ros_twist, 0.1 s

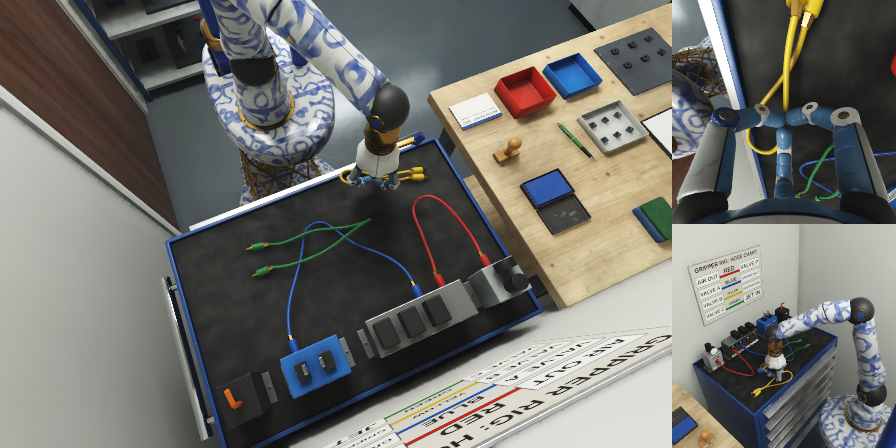R 439 144 30, 0 -1 -100, 86 -51 1, 4, tips 0 -7 133, 9 6 134, -10 7 128. Base. Camera 767 -82 786, -33 13 -94, 40 92 -1

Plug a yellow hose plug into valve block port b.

twist: {linear: {x: 0.027, y: -0.009, z: 0.091}, angular: {x: 0.00, y: 0.00, z: -0.25}}
gripper: {position: 0.000}
thumb: {thumb_x: 0.000, thumb_y: 0.000, thumb_z: 0.000}
index: {index_x: 0.000, index_y: 0.000, index_z: 0.000}
middle: {middle_x: 0.000, middle_y: 0.000, middle_z: 0.000}
cmd_vel: {linear: {x: 0.000, y: 0.000}, angular: {z: 0.00}}
